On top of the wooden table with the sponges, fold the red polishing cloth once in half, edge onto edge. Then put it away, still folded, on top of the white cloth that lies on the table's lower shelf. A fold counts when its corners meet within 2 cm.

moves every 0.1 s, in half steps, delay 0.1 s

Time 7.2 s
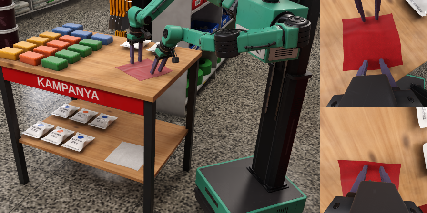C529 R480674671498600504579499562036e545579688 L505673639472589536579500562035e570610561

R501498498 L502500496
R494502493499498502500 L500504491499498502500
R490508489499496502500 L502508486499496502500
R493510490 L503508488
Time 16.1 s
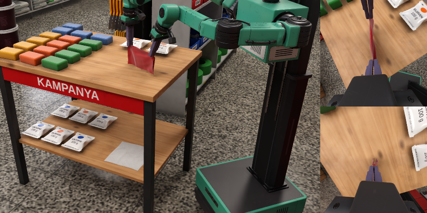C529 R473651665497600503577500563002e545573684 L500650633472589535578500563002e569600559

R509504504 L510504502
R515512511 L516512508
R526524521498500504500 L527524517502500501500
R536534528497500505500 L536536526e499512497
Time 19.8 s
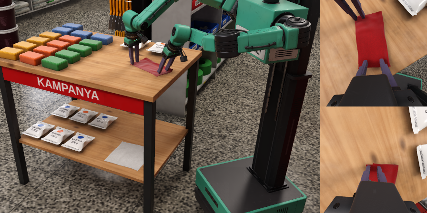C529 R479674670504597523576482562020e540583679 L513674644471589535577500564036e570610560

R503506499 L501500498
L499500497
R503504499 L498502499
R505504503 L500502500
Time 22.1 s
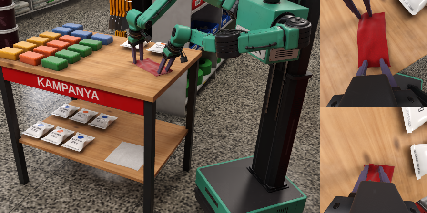C529 R483674674504597523576483563031e543581684 L513674644471589535577500564036e570610560

R509504504499500502500
R507504503495500506500
R507504503493500510500
R505504503490500511500
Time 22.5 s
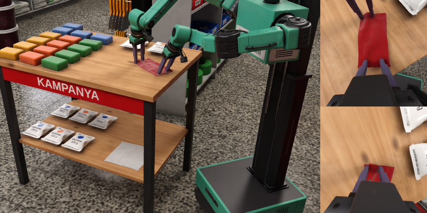C529 R484674675501598521577486563031e545580687 L513674644471589535577500564036e570610560

R504504502491500509500
R504504502491500509500
R504504502494500508500
hold
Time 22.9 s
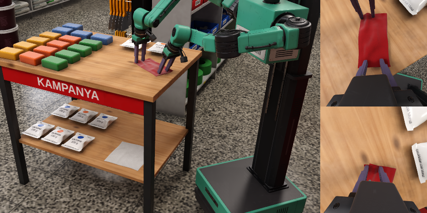C529 R485675675493599514577496563031e548579693 L513674644471589535577500564036e570610560

hold
R503502499
hold
hold
R503496499499500497500
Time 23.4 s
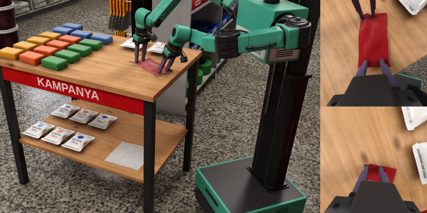C529 R485675675491599513577499563031e549579694 L513674644471589535577500564036e570610560

R503492499497498496510
R503492499497498496500
R503492499497500496522
R504496497498502495500
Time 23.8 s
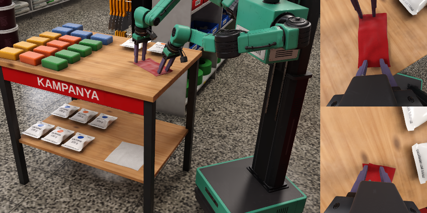C529 R485674675493599511577498564050e549579695 L513674644471589535577500564036e570610560

R504498497498500495504
R504500497
hold
R503500499
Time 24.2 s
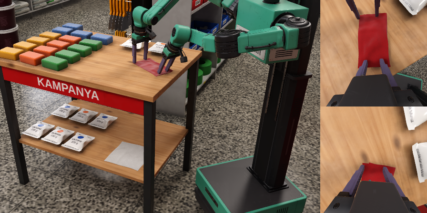C529 R485674675496599510577497564057e549580694 L513674644471589535577500564036e570610560

hold
hold
R495494497505502498488
R490490493511502494472
R484490488515500492500
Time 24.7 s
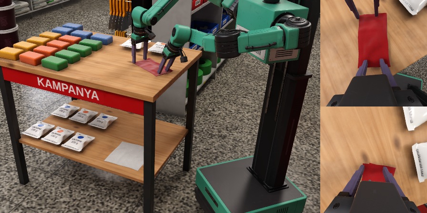C529 R484674675498599512577494563045e548580693 L513674644471589535577500564036e570610560

R480496486517500492485
R481500489519498493500
R485500491517498492500
R491500491511498494500
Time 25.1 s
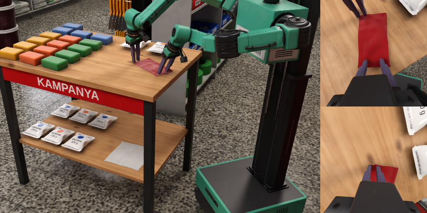C529 R480673672504597525576481562015e541581682 L513674644471589535577500564036e570610560

R498502495506500496500
hold
hold
hold
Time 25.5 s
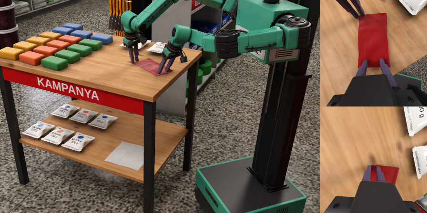C529 R479674671506596528575477561015e539584676 L513674644471589535577500564036e570610560

R503500499
R503506499499498502500
R502508501
R502506501
R504504502
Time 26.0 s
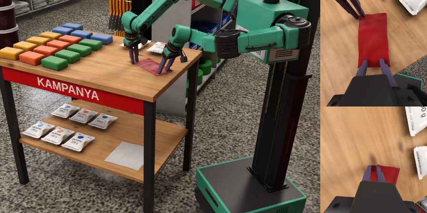C529 R479675671505596528575478562015e539584677 L513674644471589535577500564036e570610560

R505502503
R508502506501500498500
R512502508502500496500
R515502511504500495500
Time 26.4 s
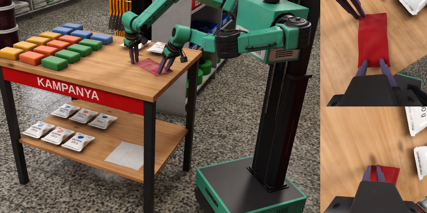C529 R479675671505596528575478562015e539583677 L513674644471589535577500564036e570610560

R515502511
R515502511504502497500
R513502510503502495500
R512502508503500495500
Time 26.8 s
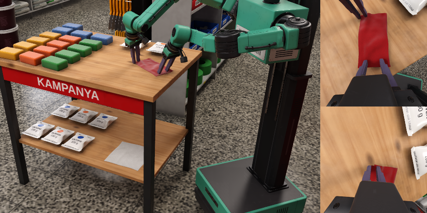C529 R481674673507595529575476562015e540583678 L513674644471589535577500564036e570610560

R510502507
R510502507
hold
hold
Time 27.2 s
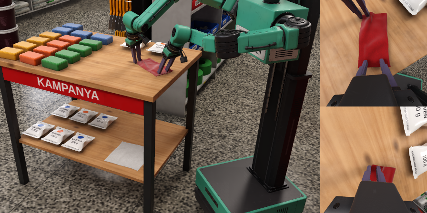C529 R482674674508595530574474562015e540583678 L513674644471589535577500564036e570610560

hold
R505502503499500502506
R508502506495502506500
R510502507493502510513
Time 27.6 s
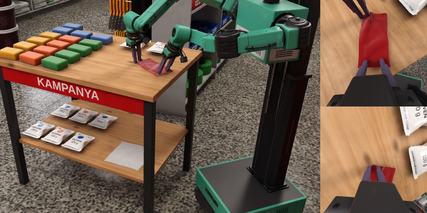C529 R482674674507595529575476562015e540582679 L513674644471589535577500564036e570610560

R508504506490500511500
R505504504490500511507
R508504506493500510500
R505504504494500508500
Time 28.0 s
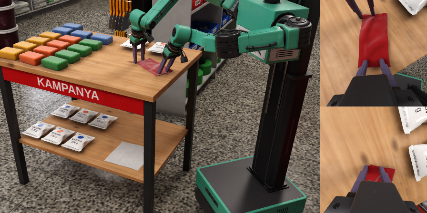C529 R484675676499597522577487563035e544580687 L513674644471589535577500564036e570611560

R505504503492500507500
R504504502490500513500
R504500502485500517500
R504500502486500516490
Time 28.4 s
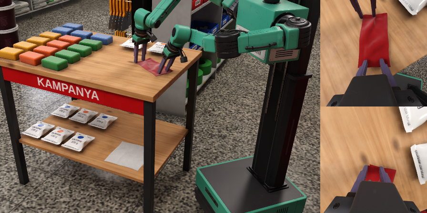C529 R484675676490598516577497564036e548578693 L513674644471589535577500564036e570610560

R505500503490500513500
R507504503493500510490
R507506503495500506491
R508506506496500505489
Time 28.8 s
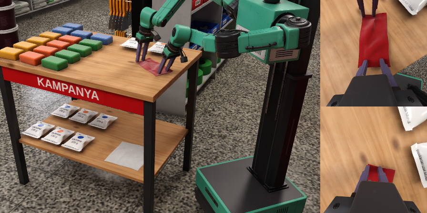C529 R485675677482598509577509563021e554579700 L513674644471589535577500564036e570610560

R508506506
R506506505502502496500
R505508504510502487500
R504508502518500480500
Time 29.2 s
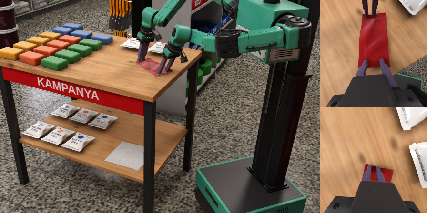C529 R486675677482598509577508563014e555579702 L513674644471589535577500564036e570611560

R504504502519500478500
R504502500513500482500
hold
R504502500
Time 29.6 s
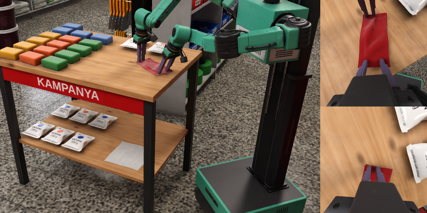C529 R486675677495598520577491563014e548578693 L513674644471589535577500564036e570610560

hold
hold
R502500501506500492500
R502498501515500483500
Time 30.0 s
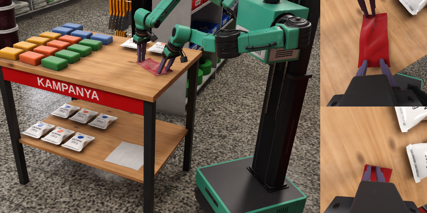C529 R486675678496598520577490563014e548578692 L513674644471589535577500564036e570610560

R503500499518500480507
R506500501514498484500
R509500504507498490518
R510502507503500495500
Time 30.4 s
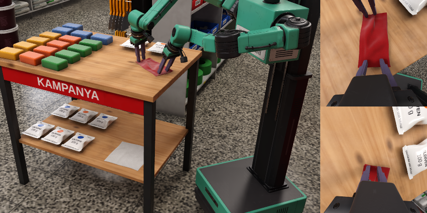C529 R487674678507595530575475562031e543580685 L513674644471589535577500564036e570610560

R512502508501500498511 L500504500
R513500510498500504500
R509504509493500510504
R508506506486500516500
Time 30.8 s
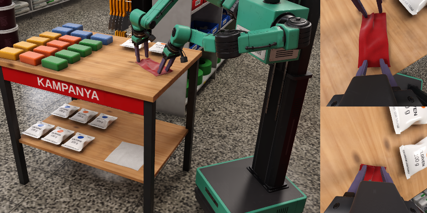C529 R488673679506596529575477562046e544579686 L513674644471589535577500564036e570611560

R507506503487500514500
hold
hold
hold
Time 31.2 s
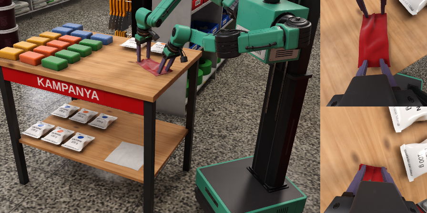C529 R489674680498598522576487563047e549578694 L513674644471589535577500564036e570611560

R502502501498500504500
R502504501493502510500
R503506499490502513500
R503506499490500511500
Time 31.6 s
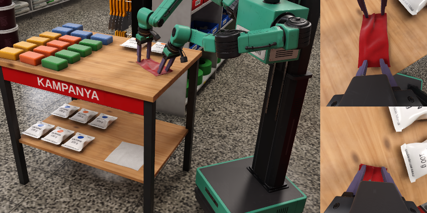C529 R489674680494598519577493563047e551578696 L513674644471589535577500564036e570611560

R502504501494500508500
R503502499496500503500
R503500499500500500504
R504500502
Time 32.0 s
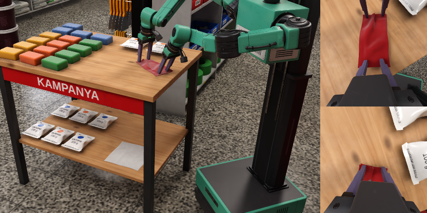C529 R490675680489598514577499563047e554579700 L513674644471589535577500564036e570611560

R505502503500500500504
R505502503
R505502504500500500504
R505504504
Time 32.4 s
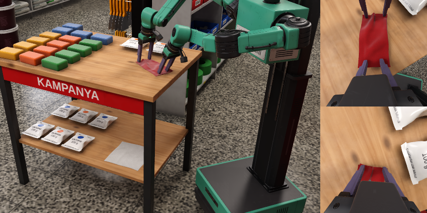C529 R490675680489598514577500563058e555579701 L513674644471589535577500564036e570611560

R505504503501500498504
R507504503
hold
R505504503
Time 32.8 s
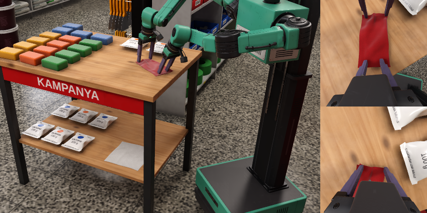C529 R491675681489598514577500563062e555579701 L513674644471589535577500564036e570611560

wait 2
R504500502 L501498498
R504494502 L501492498
R504480502 L504478497
R504464502 L507464494
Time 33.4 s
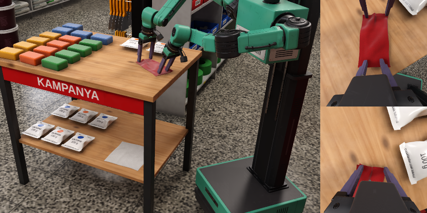C529 R491675681489598514577499563062e555579702 L513674644471589535577500564036e570610560

R503452499 L511454492
R504450497 L512450488
R503460499 L510460489
R503474499 L506474492
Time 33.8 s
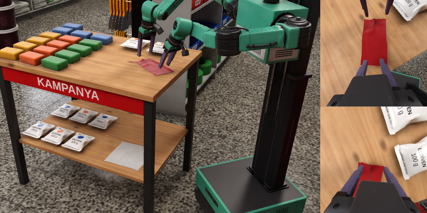C529 R491666681489598514577499563062e558576703 L514665643471589535577500564036e570607557

R502486501 L504486497
hold
hold
hold
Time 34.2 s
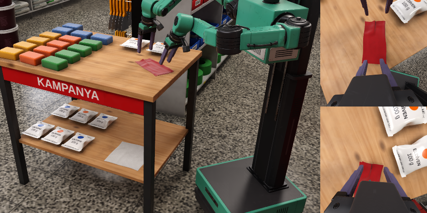C529 R491663681489598515577499563062e559576704 L515662642471589535577500564036e570605556

R504498497500494500500 L508498482498502499500
R502498496498484499497 L516494461497502496506
R500498496496472498500 L525490428493502492500e514480447
R500496496495460496497 L536488400489504490513
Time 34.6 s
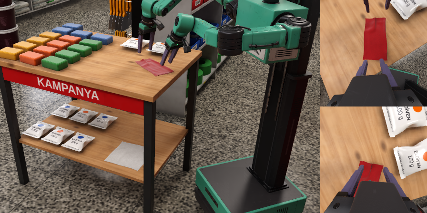C529 R491663681489599513572499570059e560576704 L517661636473590534578500563042e571605553

R499498497494450493500 L543486379485506489500
R499498497494446493497 L546486369484506488506
R500498496495446491500 L547486365483506485500
R500498496497446492500 L548484364483506485506e554478426
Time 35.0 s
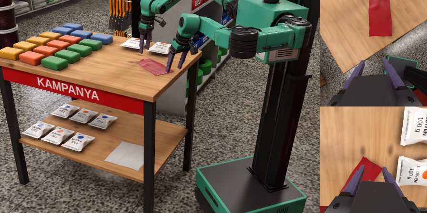C529 R490663680491599505542500591054e560579707 L525659611480595525580501560055e577600536

R500498496498444490500 L549484362482506487500e557478434
R500498496498444490495 L551486363482506487506e560480442
R500498496500444491500 L548484364483506485500e565484446
R499498497502444492497 L548484364483506485506e566488453
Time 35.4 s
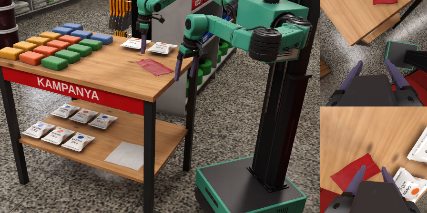C529 R489663680497600500502500600049e558580705 L535655582489598514582501557067e591596520

R500498496502444492500 L548484364480506486500e565492460
R500500496502446490500 L548486364480506486505e564494466
R498504495503450493500 L545486375484504488500e558494474
R497512496503456493500 L539488392485504489500
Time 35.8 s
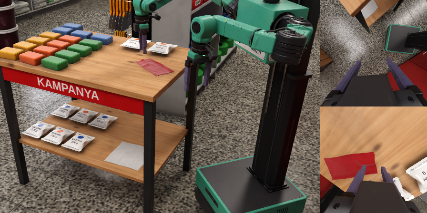C529 R489663679504600502462500593046e554580702 L544652553498600502585500553078e606594511

R497522496503470495500 L528492425488502492500
R497530496501482498497 L517494455491502496500
R498528499 L507496479
R500520500
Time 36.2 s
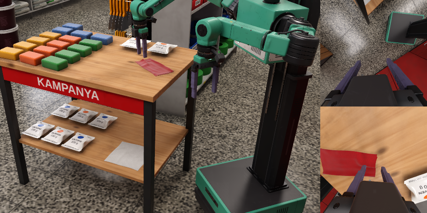C529 R488669678507600504444500583046e550582698 L549651539503600496586500552078e614594508

R500510500 L503498499
hold
hold
hold
hold
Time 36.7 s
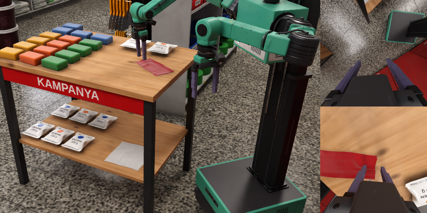C529 R487671678506600504444500583043e549583697 L549651539503600495586500552078e614594507

hold
R505502498
R511512496
R511520496
R508524497501498498500
R503518499
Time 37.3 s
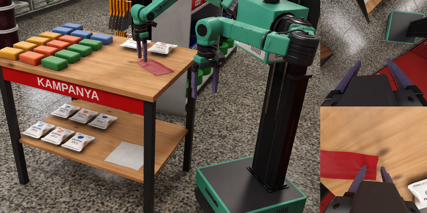C529 R488674677506600504444500583043e550583697 L549651539503600495586500552078e614594507

R503510499500500500500
R503508499
R502506501
R504506497500500500490
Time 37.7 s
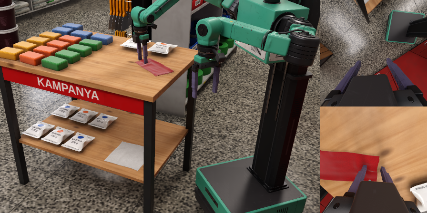C529 R489675677507600504444500583042e549584697 L550651539503600495586500552078e614594508

R507504494
R511504492502500501479
R511504492
R511504492500500500490
